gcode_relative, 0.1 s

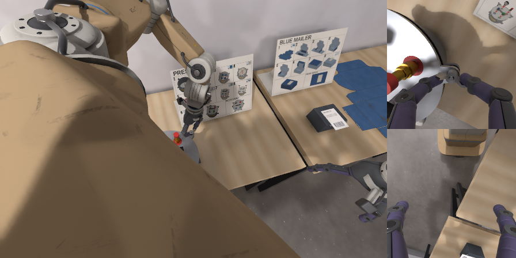R 399 -93 339, 0 0 -100, 0 100 0, 126, tips 0 -74 146, 0 74 147. L 245 348 171, -11 0 -99, 97 20 -10, 24, tips 0 21 146, 0 -20 147. Base. Head 55 60. Camera 54 58 792, 28 41 -87, 82 -57 0

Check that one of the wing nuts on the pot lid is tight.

T2 G91 G1 X0.0 Y0.0 Z0.0 A-0.4 B-0.1 C-1.6 S9.3
